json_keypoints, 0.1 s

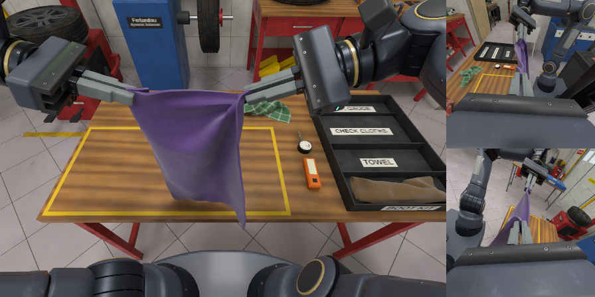R 313 -46 412, 0 93 -37, 87 19 46, 4. L 310 150 413, 0 -93 -37, -100 0 0, 4. Base. Head 0 52. Camera 46 1 617, 61 0 -79, 0 -100 0
{"right": {"points": [313.4, -157.1, 457.1, 302.3, -48.2, 406.5, 323.5, -43.5, 417.7]}, "left": {"points": [310.3, 261.6, 457.2, 298.4, 150.1, 412.9, 322.6, 150.1, 412.9]}, "base": [0.0, 0.0, 0.000], "head": [0.001, 0.909]}

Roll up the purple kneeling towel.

{"right": {"points": [313.2, -157.5, 457.4, 304.2, -48.2, 407.7, 321.5, -44.4, 417.0]}, "left": {"points": [310.1, 262.2, 457.5, 300.2, 150.7, 413.2, 320.2, 150.7, 413.2]}, "base": [0.0, 0.0, -0.001]}
